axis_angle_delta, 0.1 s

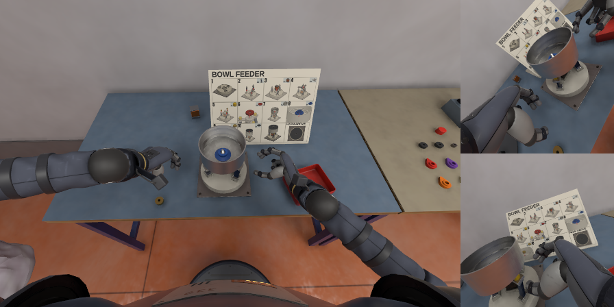R 458 -96 144, 34 78 -52, 94 -31 16, 46, tips 15 16 124, 24 77 125, 7 77 125, -10 41 64, -21 39 58. L 419 190 147, 0 0 -100, -92 40 0, 43, tips 15 -18 124, 24 -76 125, 6 -76 125, -10 -41 62, -22 -40 57. Base. Head 0 55. Camera 122 1 679, 57 0 -82, 0 -100 0

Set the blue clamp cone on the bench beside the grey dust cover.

right position: 0.6 -0.9 1.1; rotation: -0.86 -0.16 0.48 9.3; gripper: 4.6; thumb: 0.0 0.0 0.0; index: 0.0 0.0 0.0; middle: 0.0 0.0 0.0; ring: 0.0 0.0 0.2; little: 0.0 0.0 0.1
left position: 1.5 -2.9 4.1; rotation: 0.79 0.61 0.01 0.1; gripper: 4.3; thumb: 0.0 0.0 0.0; index: 0.0 -0.1 0.0; middle: 0.0 0.0 0.0; ring: 0.0 0.0 0.1; little: 0.0 0.0 0.0
base: 0.0 0.0 0.0
